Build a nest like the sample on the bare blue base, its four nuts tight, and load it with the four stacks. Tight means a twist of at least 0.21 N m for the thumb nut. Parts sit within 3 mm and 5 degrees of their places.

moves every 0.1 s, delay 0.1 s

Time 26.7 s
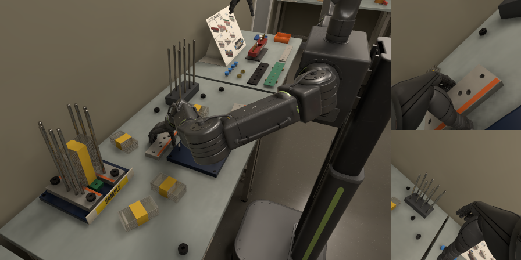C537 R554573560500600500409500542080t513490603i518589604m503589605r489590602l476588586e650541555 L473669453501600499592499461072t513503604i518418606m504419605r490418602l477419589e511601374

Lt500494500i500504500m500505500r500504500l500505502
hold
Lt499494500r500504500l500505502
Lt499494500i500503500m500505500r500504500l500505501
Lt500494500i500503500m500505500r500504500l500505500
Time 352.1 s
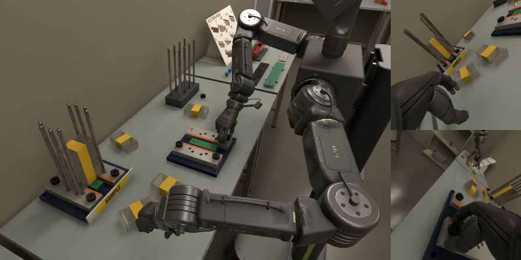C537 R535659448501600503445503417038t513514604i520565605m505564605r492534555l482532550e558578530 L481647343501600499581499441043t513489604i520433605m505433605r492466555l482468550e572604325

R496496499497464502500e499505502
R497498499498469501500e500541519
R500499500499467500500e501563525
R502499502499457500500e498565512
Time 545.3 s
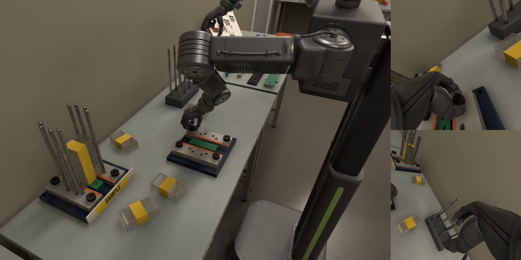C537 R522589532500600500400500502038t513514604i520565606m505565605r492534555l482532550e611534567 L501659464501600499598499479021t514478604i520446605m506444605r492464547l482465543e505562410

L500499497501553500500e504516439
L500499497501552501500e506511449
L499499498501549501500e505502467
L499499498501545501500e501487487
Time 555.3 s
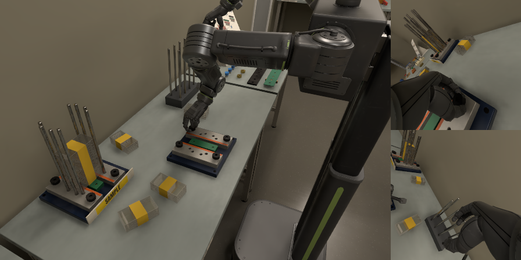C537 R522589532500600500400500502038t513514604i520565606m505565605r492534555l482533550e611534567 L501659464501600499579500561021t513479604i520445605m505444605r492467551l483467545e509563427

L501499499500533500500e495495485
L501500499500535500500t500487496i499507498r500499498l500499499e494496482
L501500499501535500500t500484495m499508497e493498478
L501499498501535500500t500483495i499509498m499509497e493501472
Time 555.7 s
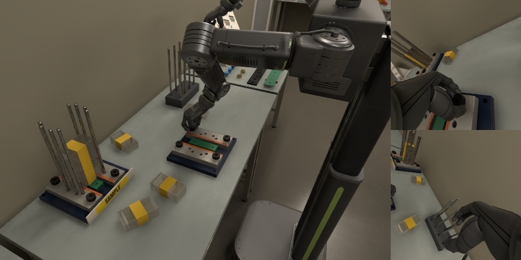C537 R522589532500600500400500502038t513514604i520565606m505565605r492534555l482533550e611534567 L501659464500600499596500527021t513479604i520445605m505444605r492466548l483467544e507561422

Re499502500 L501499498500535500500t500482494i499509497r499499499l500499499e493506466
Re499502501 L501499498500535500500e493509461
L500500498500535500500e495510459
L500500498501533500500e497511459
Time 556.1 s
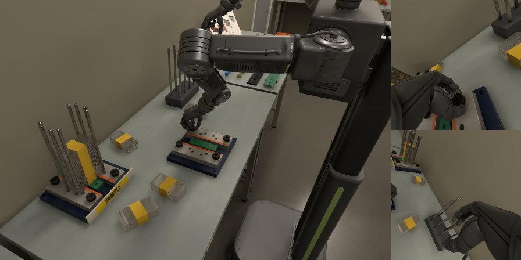C537 R522588532500600500400500502038t513514604i520565606m505565605r492534555l482533550e612535567 L501659464500600499599500485021t513478604i520445605m504445605r491465547l482465543e505562412

L500500498501528500500e499511463
L500499498501521500500e500509471
Re498498499 L500499498501513500500e501506482
hold
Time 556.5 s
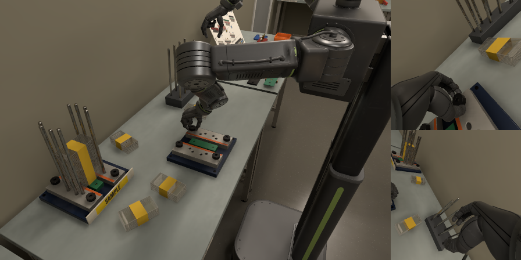C537 R522589532500600500400500502038t513514604i520565606m505565605r492534555l482533550e611535567 L501659464500600499589500454020t513478604i520445605m504445605r491465547l482465543e504565400

hold
hold
hold
L500499499500504500500e501504494
L500499499500509500500e501506486
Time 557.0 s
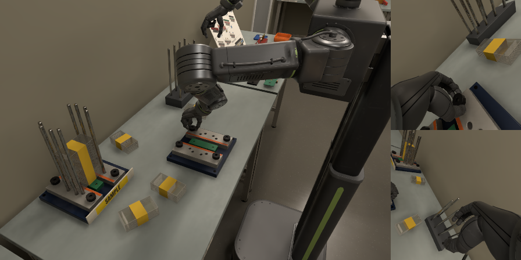C537 R522588532500600500400500502038t513514604i520565606m505565605r492534555l482533550e611534567 L501659463500600499587500452020t513478604i520445605m504445605r491465547l482465543e504566397

L500499498500516500500e503509479
L500499498500521500500e504510475
L500499498500520500500e504509476
L500499499500517500500t499482495r500499499l500499500e504509481
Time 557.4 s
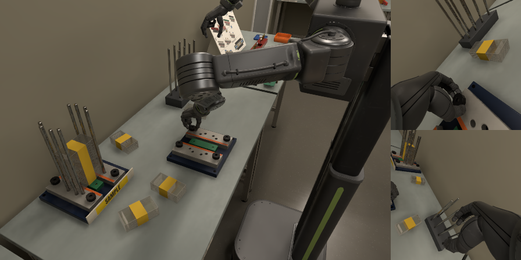C537 R522588532500600500400500502038t513514604i520565606m505565605r492534555l482533550e611534567 L501659463500600499577499436020t513478604i520445605m504445605r491465547l482465543e505568391

Le502505488
L500499499501505500500
hold
hold
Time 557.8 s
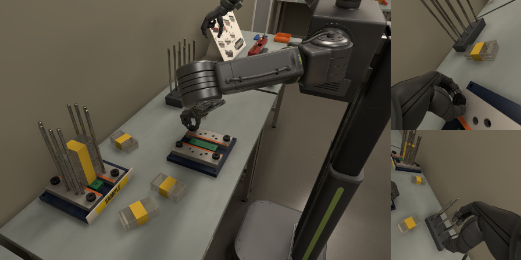C537 R522589532500600500400500502038t513514604i520565606m505565605r492534555l482533550e611534567 L501659463500600499569500427020t513478604i520445605m504445605r491464547l482464543e506570386

hold
L500499499500504500500e501501497
L500499499500509500500e502502494
L500499499500516500500e502500492
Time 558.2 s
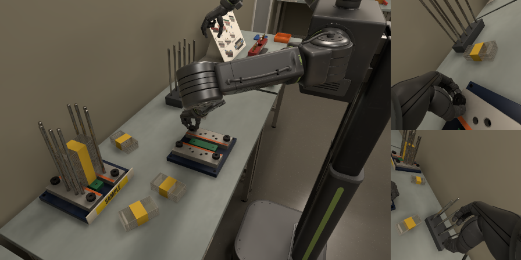C537 R522588532500600500400500502038t513514604i520565606m505565605r492534555l482533550e611534567 L501659463500600499567500426020t513478604i520445605m504445605r491464547l482464543e506571386

L500499499500521500500e502499491
L500499499500521500500t498482494r500499500e500495495
L500499499501517500500e499493499
L500499499501510500500e499494501
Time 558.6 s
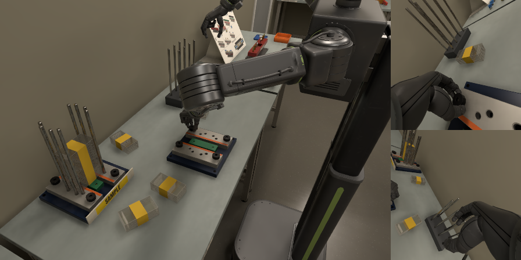C537 R522589532500600500400500502038t513514604i520565606m505565605r492534555l482533550e611534567 L501659463500600499549500413020t512478604i520445605m504445605r492464547l482464543e507571383

L500499499500505500500
hold
hold
hold
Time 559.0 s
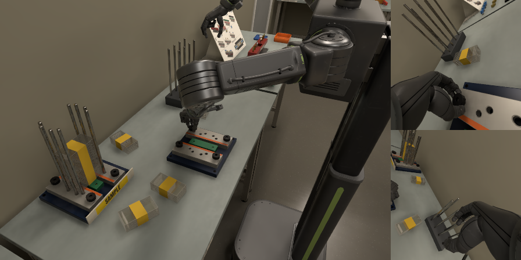C537 R522589532500600500400500502038t513514604i520565606m505565605r492534555l482533550e611534567 L501659463500600499543500410020t512478604i520445605m504445605r492464547l482464543e507569383

Le501505497
Le504514490
Le508522485
Le510527483
L500499499e512529483
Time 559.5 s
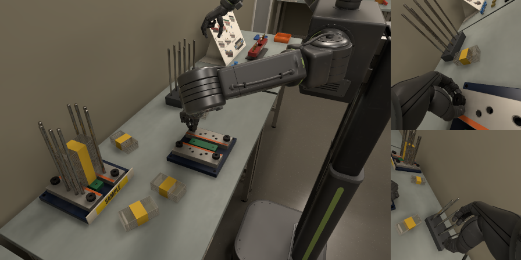C537 R522588532500600500400500502038t513514604i520565606m505565605r492534555l482533550e611534567 L501659463500600499543499410020t511478604i520445605m504445605r492464547l482464543e508573380

Le513529484
hold
Lt501482494
hold
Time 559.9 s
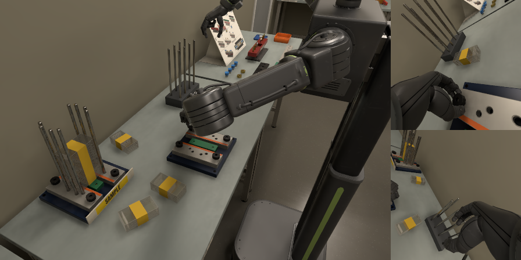C537 R522588532500600500400500502038t513514604i520565606m505565605r492534555l482533550e611534567 L501659463500600499543499410020t511478604i520445605m504445605r492464547l482464543e512582375

hold
L500499499500508500500
L500499499500516500500
L500499499500521500500
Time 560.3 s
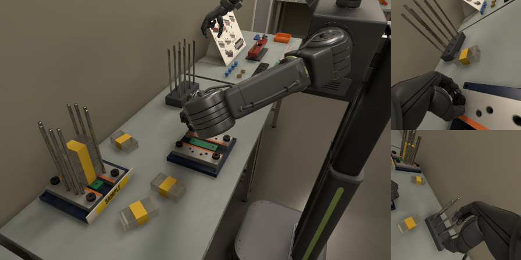C537 R522589532500600500400500502038t513514604i520565606m505565605r492534555l482533550e611534567 L501659463500600499541499409020t511478604i520445605m504445605r492464547l482464543e512582375

L500499499501522500500
L500499499501515500500
L499499499500508500500
hold
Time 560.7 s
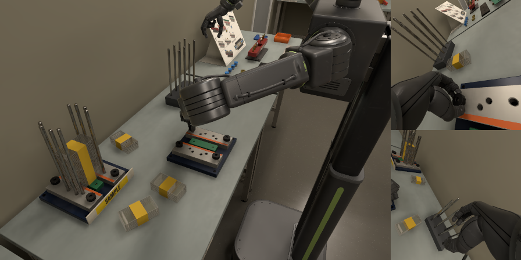C537 R522589532500600500400500502038t513514604i520565606m505565605r492534555l482533550e611534567 L501659463500600500518500402020t512478604i520445605m504445605r492464547l482464543e509575377

hold
hold
L501499499500508500500
L501499499500516500500e492481517
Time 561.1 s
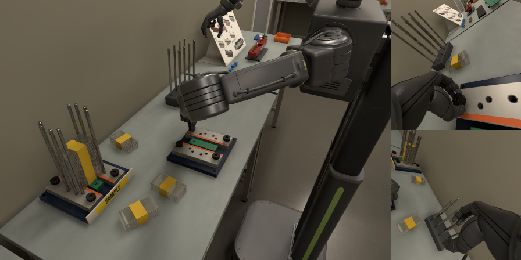C537 R522588532500600500400500502038t513514604i520565606m505565605r492534555l482533550e611534567 L501659463500600500516500401020t512478604i520445605m504445605r492464547l482464543e509574378

L500500499500521500500e492481518
L499499499500521500500e496493511
L500499499500515501500e499500505
L500499499e500503502
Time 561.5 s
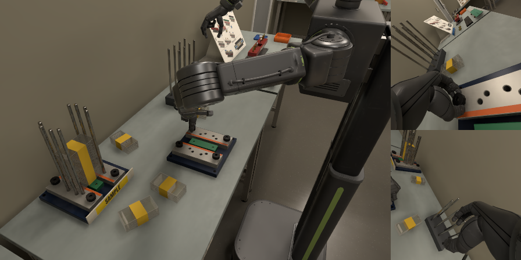C537 R522589532500600500400500502038t513514604i520565606m505565605r492534555l482533550e611535567 L501659463500600500496500400020t512477604i520445605m504445605r492464547l482464543e507569383

Le500502501
hold
hold
L500499499500500500500
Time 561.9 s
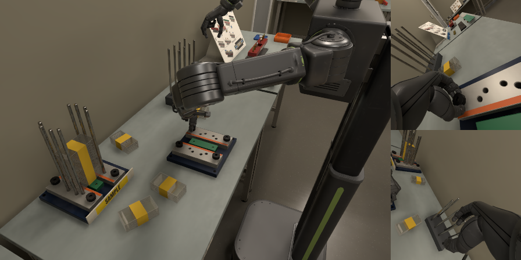C537 R522588532500600500400500502038t513514604i520565606m505565605r492534555l482533550e611534567 L501659463499600500488500401020t512477604i520445605m504445605r492464547l482464543e507570383

hold
hold
L500499500500508500500
L500499500500515500500
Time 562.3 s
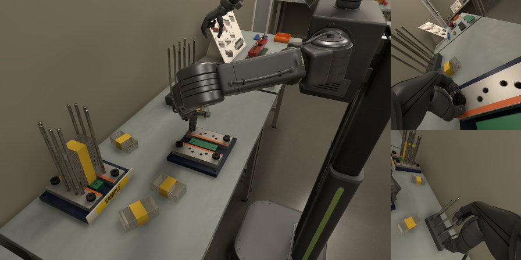C537 R522588532500600500400500502038t513514604i520565606m505565605r492534555l482533550e611534567 L501659463499600500488500401020t512477604i520445605m504445605r492464547l482464543e507570383

L500499499500521500500
L500499499500522500500
L500499500500516500500
Lt501483495i498511497
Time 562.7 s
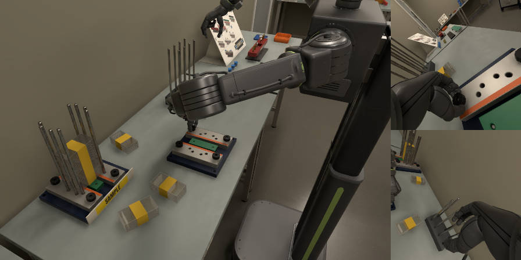C537 R522588532500600500400500502038t513514604i520565606m505565605r492534555l482533550e611534567 L500659463499600500466500406020t512477604i520444605m504445605r492464547l482464543e508576382

hold
hold
hold
L500499500500508500500
L501499500500516500500e499505510
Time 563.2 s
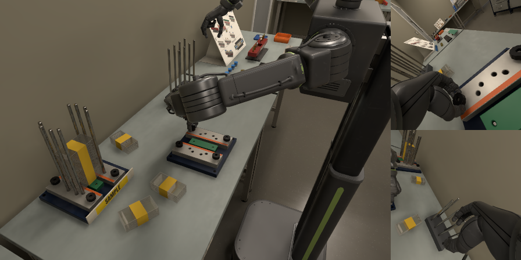C537 R522588532500600500400500502038t513514604i520565606m505565605r492534555l482533550e611534567 L500659463499600500462500408020t513478604i520445605m504445605r492464547l482464543e508577382

L501499500500521500500e499507513
L501499499500522500500e499506515
L501499500500516500500
hold
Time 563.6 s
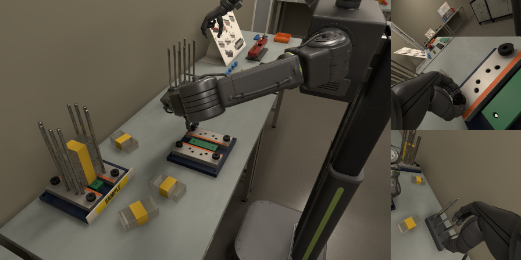C537 R522588532500600500400500502038t513514604i520565606m505565605r492534555l482533550e611534567 L500659463499600500443500418020t513478604i520445605m504445605r492464547l482464543e508579385

hold
Lt499485495i498509497m501507497
Lt498489497i498507498m501506498
hold
